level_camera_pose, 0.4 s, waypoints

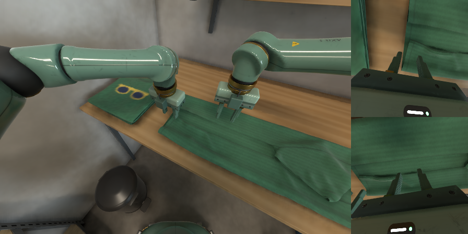R 181 329 278, -1 100 -5, 93 -1 -36, 40. L -21 347 313, 7 99 12, 85 0 -53, 40. Base. Head 0 50. Camera 414, 0 77 64, 100 0 0
R545582319499600495593499464040 L495587328507599512585500447040 B500500500 E500500

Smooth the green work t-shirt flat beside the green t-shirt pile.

R521587349500600500589500454040 L495589323515595526587499452040
